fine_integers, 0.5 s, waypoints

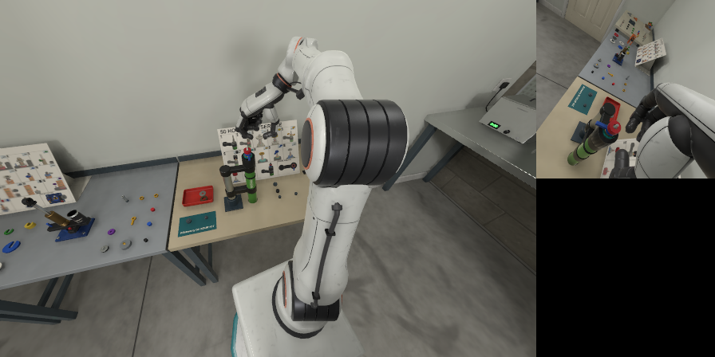R 550 -59 1124, 1 0 -100, 33 95 0, 18, tips 24 39 155, 24 94 157, 9 62 105, -14 57 94, -30 55 84. Base. Head -23 48. Camera 14 126 1521, 62 -26 -74, -39 -92 0
54995,-5922,112364,5167,30891,42,1766,2448,3893,15459,2402,9422,15681,918,6157,10482,-1407,5704,9379,-3012,5538,8434,0,0,0,-3976,8299

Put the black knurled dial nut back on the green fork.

54890,-13555,103472,3895,31106,-34,1803,2446,3907,15465,2379,9403,15670,916,6166,10503,-1416,5692,9413,-2963,5542,8429,58,10,2,-3909,8284
